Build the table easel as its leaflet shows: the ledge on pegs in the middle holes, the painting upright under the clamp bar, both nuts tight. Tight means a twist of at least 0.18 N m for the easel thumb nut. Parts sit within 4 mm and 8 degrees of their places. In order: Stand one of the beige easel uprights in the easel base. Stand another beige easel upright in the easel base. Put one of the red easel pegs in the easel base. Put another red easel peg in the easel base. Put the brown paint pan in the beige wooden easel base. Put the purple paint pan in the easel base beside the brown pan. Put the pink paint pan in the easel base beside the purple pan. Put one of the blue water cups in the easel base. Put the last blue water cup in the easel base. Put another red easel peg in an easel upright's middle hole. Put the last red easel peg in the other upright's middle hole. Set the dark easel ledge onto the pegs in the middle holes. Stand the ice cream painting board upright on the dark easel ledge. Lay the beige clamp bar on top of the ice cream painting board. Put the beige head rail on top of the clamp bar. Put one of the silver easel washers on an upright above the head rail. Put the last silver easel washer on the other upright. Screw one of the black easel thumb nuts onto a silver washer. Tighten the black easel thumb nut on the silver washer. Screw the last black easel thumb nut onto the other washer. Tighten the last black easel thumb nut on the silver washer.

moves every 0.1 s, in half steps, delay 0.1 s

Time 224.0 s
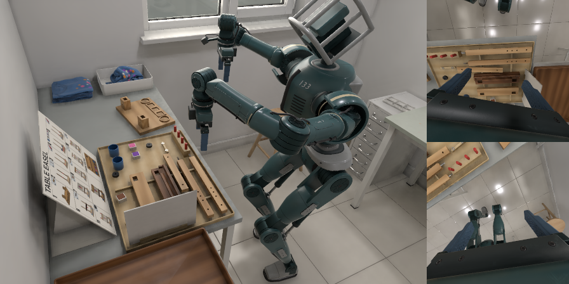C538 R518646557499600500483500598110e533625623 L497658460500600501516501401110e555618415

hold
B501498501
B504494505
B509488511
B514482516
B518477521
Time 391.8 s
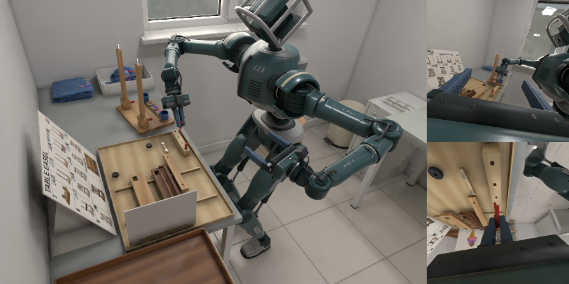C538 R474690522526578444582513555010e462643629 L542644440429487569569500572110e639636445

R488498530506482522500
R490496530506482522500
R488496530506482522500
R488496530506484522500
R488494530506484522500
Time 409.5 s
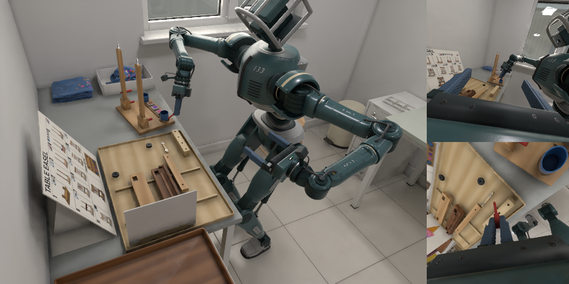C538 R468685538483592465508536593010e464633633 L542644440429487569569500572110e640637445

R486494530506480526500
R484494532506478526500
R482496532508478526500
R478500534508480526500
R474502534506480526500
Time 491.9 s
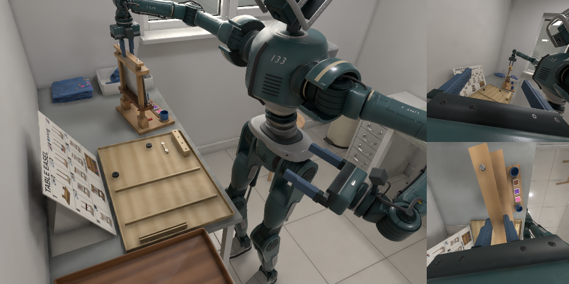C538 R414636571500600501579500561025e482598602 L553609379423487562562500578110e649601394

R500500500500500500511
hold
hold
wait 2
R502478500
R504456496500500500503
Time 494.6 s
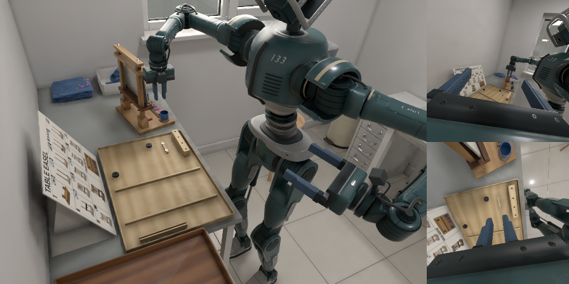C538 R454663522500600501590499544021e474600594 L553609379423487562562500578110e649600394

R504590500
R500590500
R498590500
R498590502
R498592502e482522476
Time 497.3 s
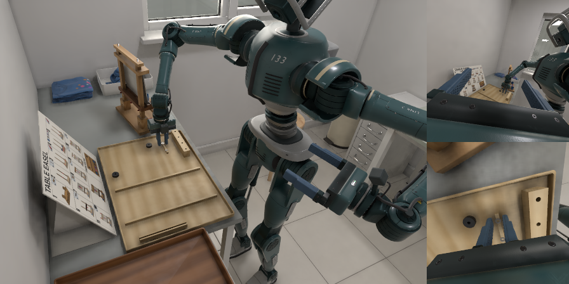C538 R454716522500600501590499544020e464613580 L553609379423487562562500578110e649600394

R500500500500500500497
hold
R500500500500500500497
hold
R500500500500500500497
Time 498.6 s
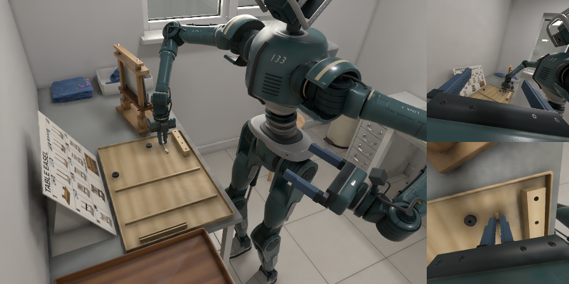C538 R454713522500600501590499544011e465613581 L553609379423487562562500578110e649601394

R502410502
R500404502
R498404500500500500500
R498404500
R500404500
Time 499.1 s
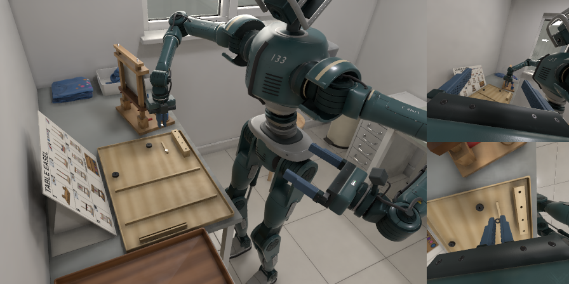C538 R454689522500600501590500544011e470605589 L553609379423487562562500578110e649600394

R500404500
R498404500
R494406502500498500500
R492408506500494500500
R490408512500492498500
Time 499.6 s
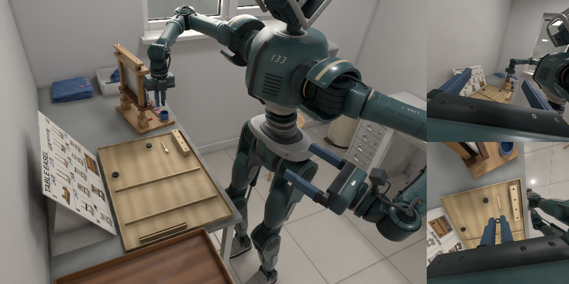C538 R453664523499600500589500545011e474600595 L553609379423487562562500578110e649600394

R488406514502492498500
R486408516502492500500
R484410516500490500500
R482412524500490500500
R478416532500490500500
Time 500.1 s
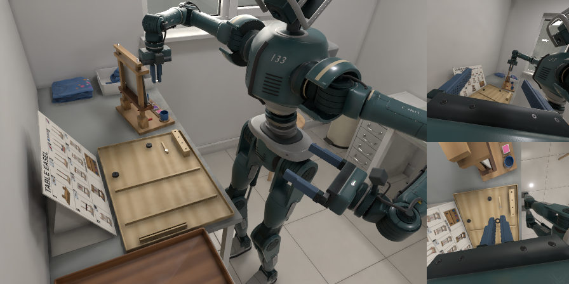C538 R450640527500600500585500552011e477597597 L553609379423487562562500578110e649600394

R464434546502492500500
R450454558502492498500
R440472566500492500500
R438484570500494500500
R444494564502496500500
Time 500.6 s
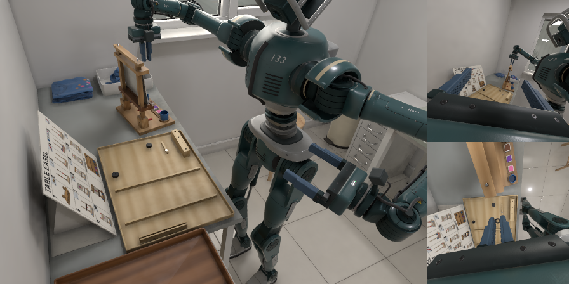C538 R437625542500600500581500559011e480596600 L553609379423487562562500578110e649600394

R452500552502496500500
R462502540
R474502528500498502500
R486506514
R494512504
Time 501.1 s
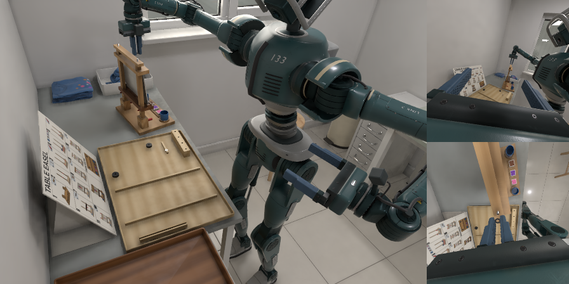C538 R428626552500600501579500561011e481597600 L553609379423487562562500578110e649600394

R498516500
R500516500
R500516500
R500516500
R500510500
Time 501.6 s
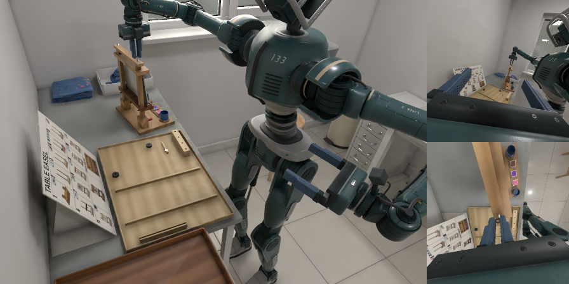C538 R428630552500600501579500561011e481597601 L553609379423487562562500578110e649600394

R500504500
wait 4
R502500502
hold
R502502500
R500502500
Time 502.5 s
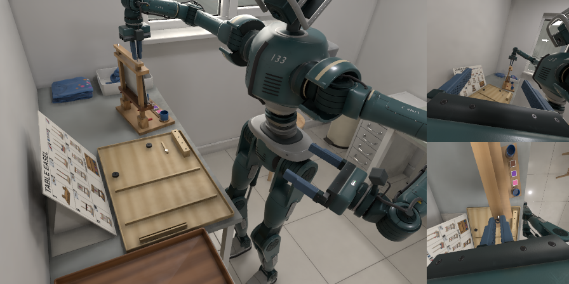C538 R428630552500600501579500561011e482598602 L553609379423487562562500578110e649600394

R500502500
hold
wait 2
R500502502
hold
R502502502
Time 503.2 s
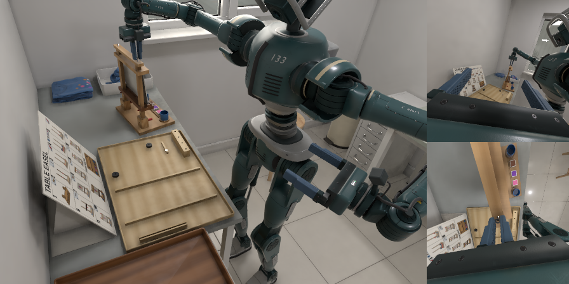C538 R428631552500600501579500561011e482598602 L553609379423487562562500578110e649600394

R502502500
R502504498
hold
R500504500
R500504500
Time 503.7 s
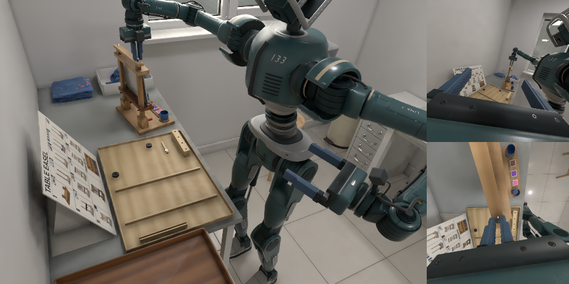C538 R428632552499600501579500561011e482598602 L553609379423487562562500578110e649600394

R500506500
R500506500
R500506500
R500504500
hold
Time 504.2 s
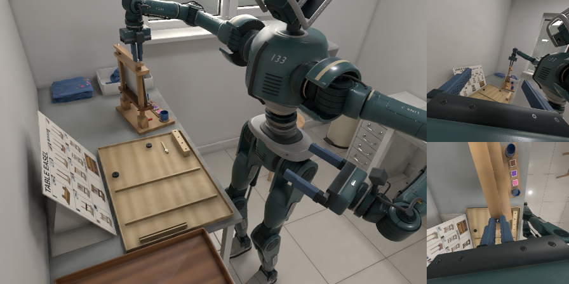C538 R428633552499600501579500561011e483598602 L553609379423487562562500578110e649600394

hold
R500500500500500500510
hold
hold
hold
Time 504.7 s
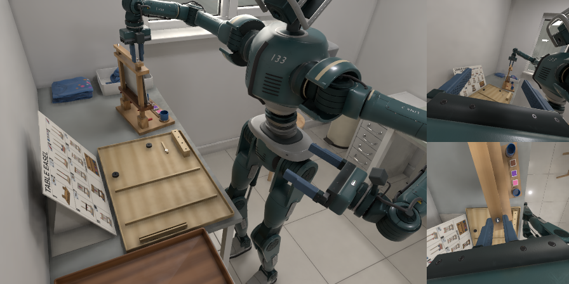C538 R428633552499600501579500561021e483598602 L553609379423487562562500578110e649600394

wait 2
R500480500
R506462494
R524460472500504500500
R542474446500508500500
R556492430500510500500
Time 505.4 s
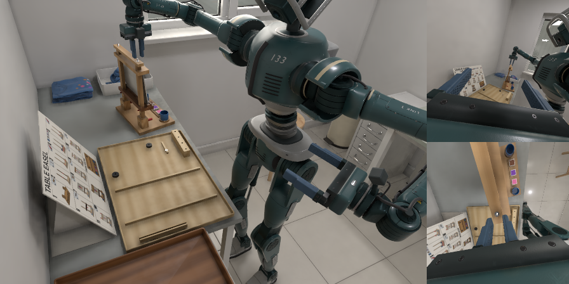C538 R431627548499600501580500559021e481597601 L553609379423487562562500578110e649600394

R560508426500510498500
R560518428500510498500
R554528432500508500500
R546546442500508500500
R536562450500508498500
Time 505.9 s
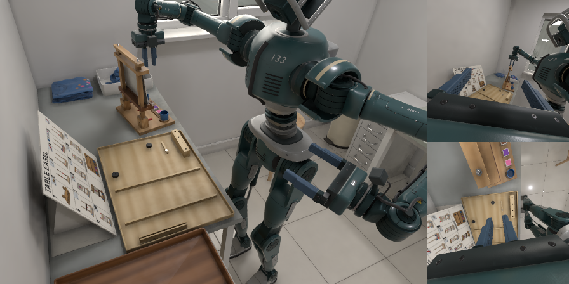C538 R445630532499600501585500553021e477596597 L553609379423487562562500578110e649600394

R530572456498508498500
R528576458498506500500e488504486
R528578460498506500500
R528576460500506500500
R528580460500506500500
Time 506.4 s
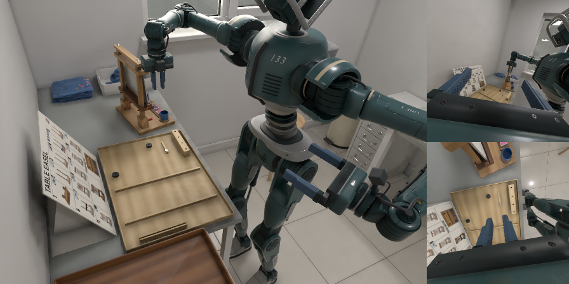C538 R454650519500600501588499547021e472599592 L553609379423487562562500578110e649601394

R524584464500504500500
R516588474498504500500
R510590486
R504592494
R502592496
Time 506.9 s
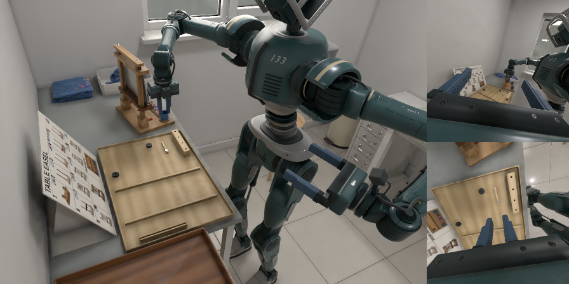C538 R459673512500600501590499544021e467605586 L553609379423487562562500578110e649601394

R502592496e488524478
R502590494
R500590494
R502590496
R500580498
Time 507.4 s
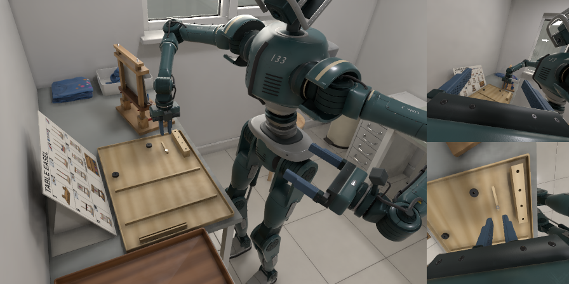C538 R459695511500600501590499544021e464611581 L553609379422487562562500578110e649601394

R500568500
R500552500
R500538500
R500520500
R500508500
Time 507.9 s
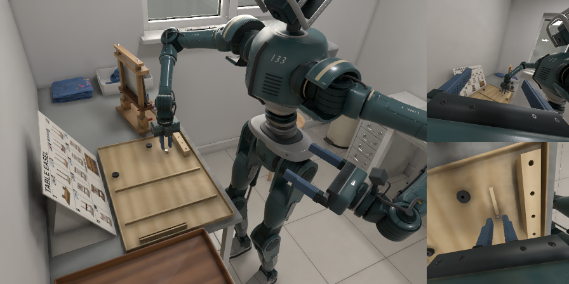C538 R459712511500600501590499544021e463619575 L553609379422487562562500578110e649601394

hold
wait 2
R500500500
R500506500
R500510500
R500510500
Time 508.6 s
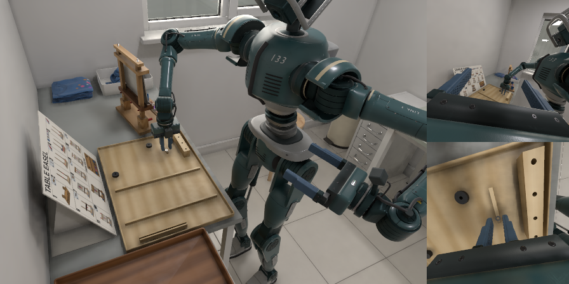C538 R459714511500600501590500544021e463620575 L553609379423487562562500578110e649601394

R500510500
R500510500
R500508500
hold
hold
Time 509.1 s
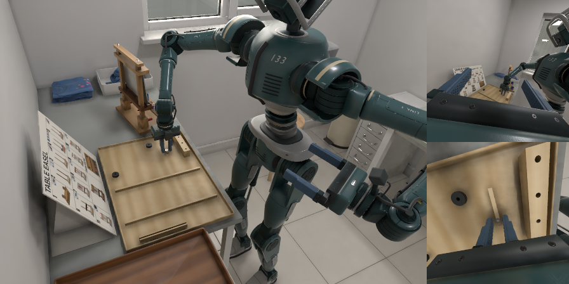C538 R459716511500600501590500544021e463621574 L553609379423487562562500578110e649601394

hold
R500500500500500500497
hold
R500500500500500500497
hold
R500500500500500500497
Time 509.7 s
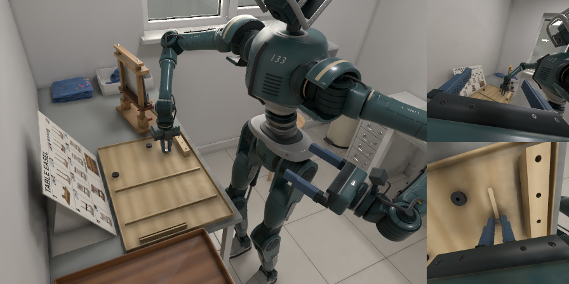C538 R459716511500600501590500544015e463621574 L553609379423487562562500578110e649601394

hold
R500500500500500500497
hold
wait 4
R498478500
R498452500
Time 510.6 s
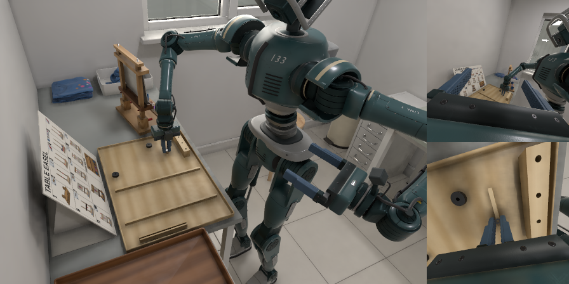C538 R459714511500600501590500544011e463620575 L553609379423487562562500578110e649601394

R498426500e502462520
R500410500
R498404500
R500404500
R502402498
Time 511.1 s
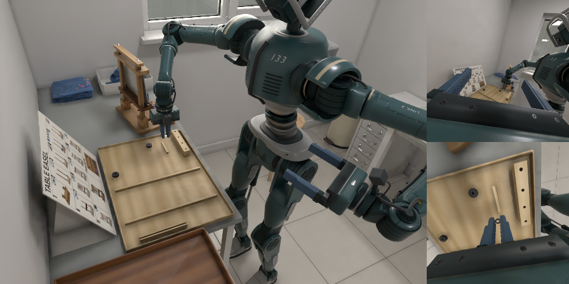C538 R459692511500600500590500544011e465610581 L553609379423487562562500578110e649600394

R502402498
R500402504
R496404510502498500500
R492404516502496500500
R488404520500494500500
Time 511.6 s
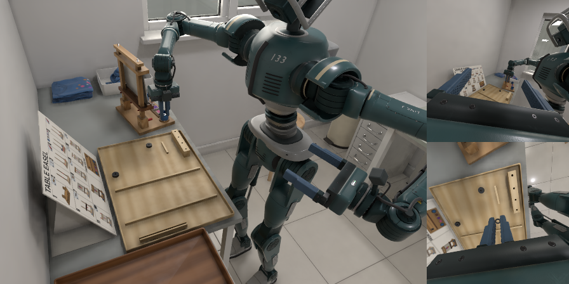C538 R458666512499600501589500545011e468602587 L553609379423487562562500578110e649600394

R484408528500494498500
R480410534500492498500
R478410536502492500500
R478410536502492500500e518476518
R478412536500490500500
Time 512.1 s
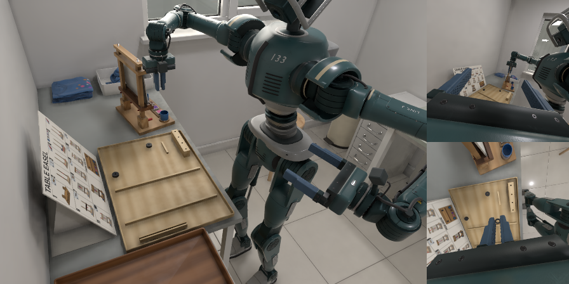C538 R454641520500600501586500551011e473597593 L553609379423487562562500578110e649600394

R474416540500492500500
R464430552502492500500
R456448564502494500500
R450470574500496500500
R444488580500496500500
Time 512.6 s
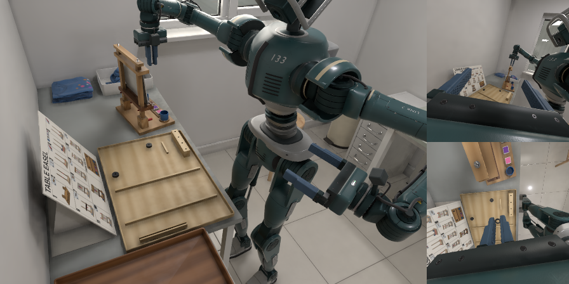C538 R444625535500600501583500556011e478596598 L553609379423487562562500578110e649600394

R440496580
R438498576
R436500576502498500500
R436500578
R438500578
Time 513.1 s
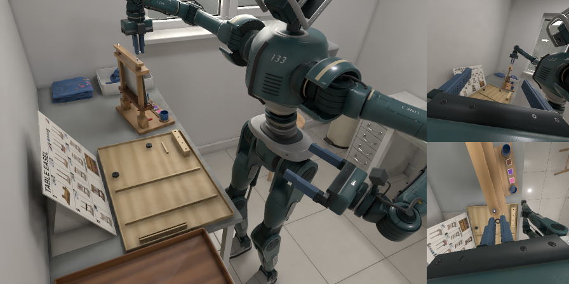C538 R429624553501600501581499558011e481597601 L553609379422487562562500578110e649600394

R440502574500498502500
R440502574
R438502576502498502500
R436502578
R438502578502498502500e476486478
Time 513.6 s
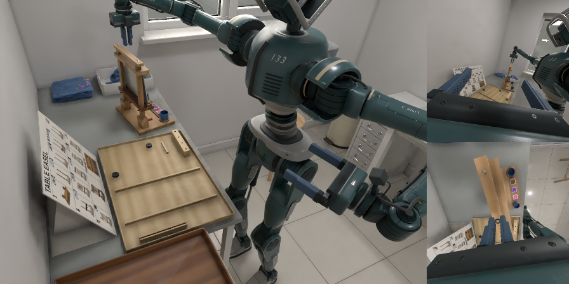C538 R411625576500600500580500560011e479597599 L553609379422487562562500578110e649600394

R444502568
R454502558502498502500
R464502544
R472500530
R482504514
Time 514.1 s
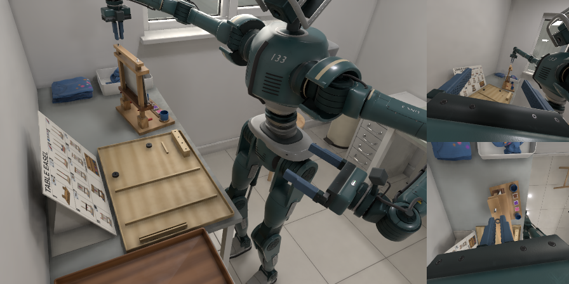C538 R401625590500600500579500561011e473593593 L553609379422487562562500578110e649600394

R492510504
R498514500
R500516500
R498514500
R498512498
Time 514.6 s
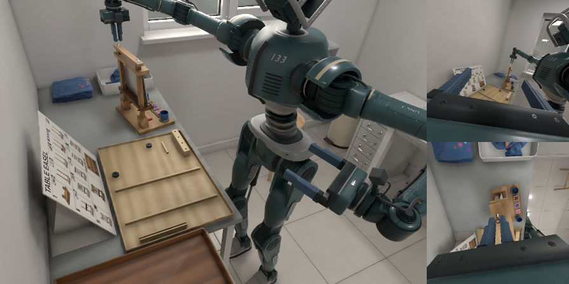C538 R399628590500600501580500561011e473594593 L553609379423487562562500578110e649600394

R498510498
R500508500
hold
R502504500
R500504498
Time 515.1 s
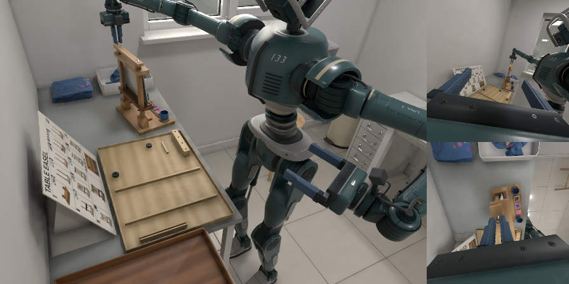C538 R399630590500600501580500561011e473595593 L553609379423487562562500578110e649600394

R500504500
hold
R500502500
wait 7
R500502502
hold
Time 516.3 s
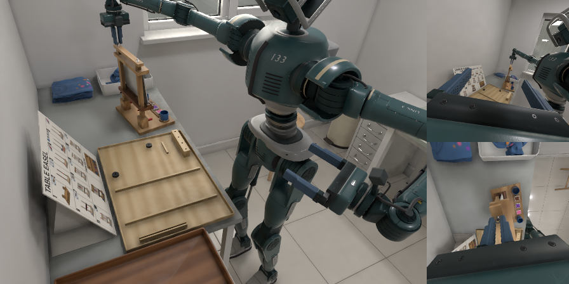C538 R399631590499600501580500561011e473595593 L553609379423487562562500578110e649600394

R500504502
R500504500
R500506500
hold
R500504500
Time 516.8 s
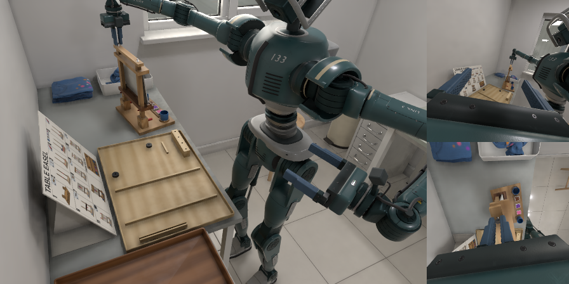C538 R399632590499600501580500561011e473595594 L553609379423487562562500578110e649600394

R500506500
R500506500
R500506500
R500504500
hold
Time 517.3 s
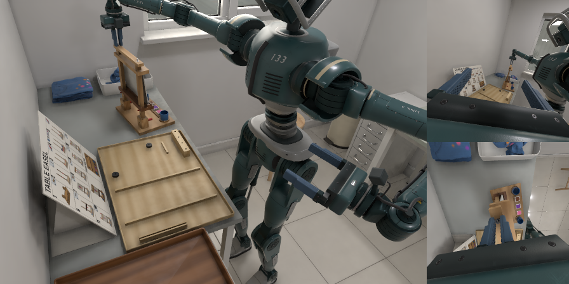C538 R399633590500600501580500561011e474596594 L553609379423487562562500578110e649600394

hold
R500500500500498500509
hold
hold
hold
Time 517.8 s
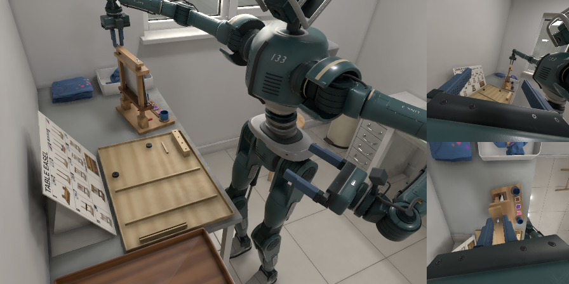C538 R399633590500600501579500561020e474596594 L553609379423487562562500578110e649600394

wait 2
R500480500
R500460494500502500505
R506452470
R514460442500502500500
R520480420500502500500
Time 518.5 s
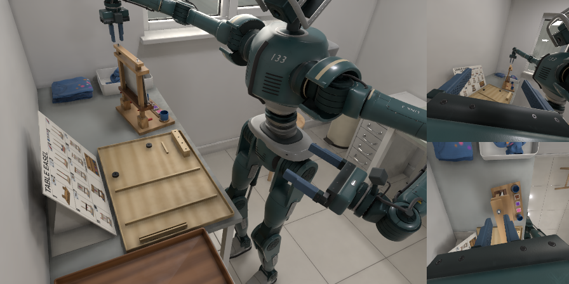C538 R401625584499600501580500560025e473594593 L553609379423487562562500578110e649600394

R522496410500504500500
R523506408500504498500
R523506406498504498505e494494492
R521506402498504498500
R521504402498504500500
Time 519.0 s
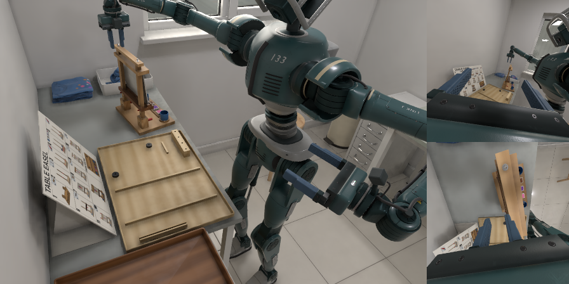C538 R406625560500600501582499557030e472594592 L553609379423487562562500578110e649601394

R521506402
R523506406500504500500
R523504408
R523502408498504500505
R523504408498504500500
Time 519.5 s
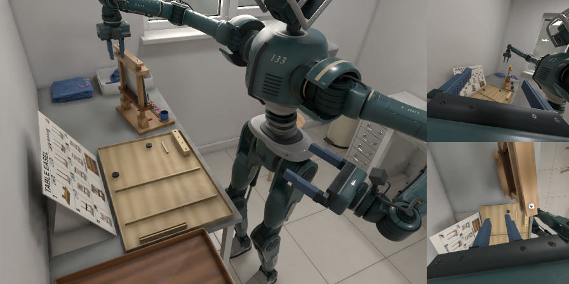C538 R412626538499600501583500555030e468593586 L553609379423487562562500578110e649601394

R520508412
R516518414500504498500
R514530418
R510546422500504500500e478504458
R506556426500504500500
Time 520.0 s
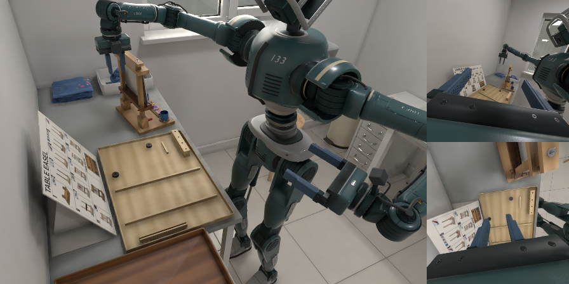C538 R417633513500600502586499552035e460593573 L553609379423487562562500578110e649601394

R504562428498506500503
R504564430
R504564432500504500497
R504562432500504502500
R502560432500504502497
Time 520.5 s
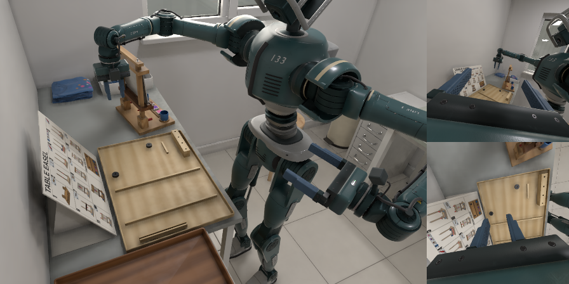C538 R418647497500600502587499548035e456597563 L553609379423487562562500578110e649601394

R500560432498504500500
R500562430498504500500
R502564430500506500500
R500570440
R498580456
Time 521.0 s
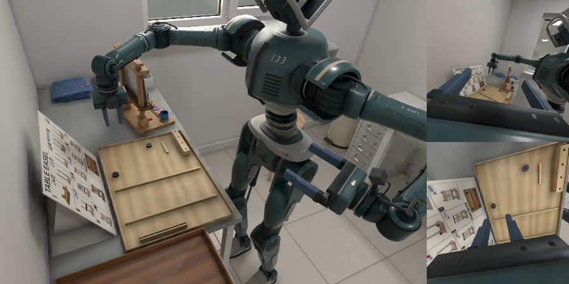C538 R418664478501600501590499544034e453604548 L553609379422487562562500578110e649601394

R496588470
R492590480
R490592486
R490594488
R490594490
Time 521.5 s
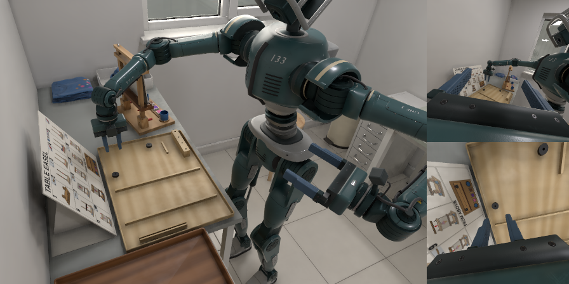C538 R416690471501600502590499544034e455617534 L553609379422487562562500578110e649601394

R490590492
R492580494
R496568496
R498552500
R500538500
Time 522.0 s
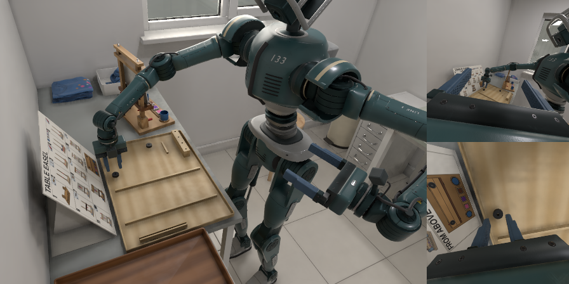C538 R415710470501600501590499544034e459627525 L553609379422487562562500578110e649601394

R500520500
hold
hold
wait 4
R500502500
R502506500
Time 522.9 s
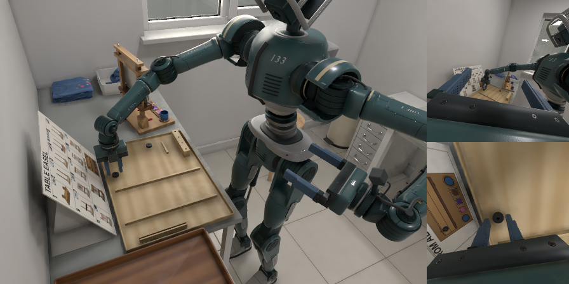C538 R415712470500600501590499544034e460629524 L553609379423487562562500578110e649601394

R502510500
R502512500
R500512500
R500510500
R500510500
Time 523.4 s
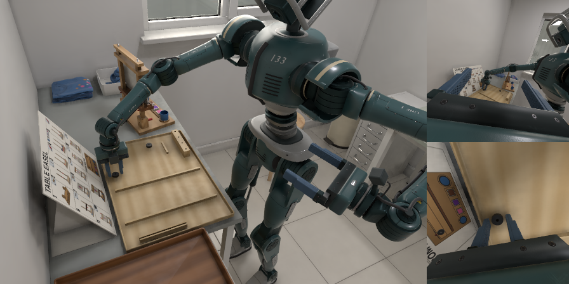C538 R415715470500600501590499545034e461630523 L553609379423487562562500578110e649601394

R502512500
R502510500
hold
hold
hold
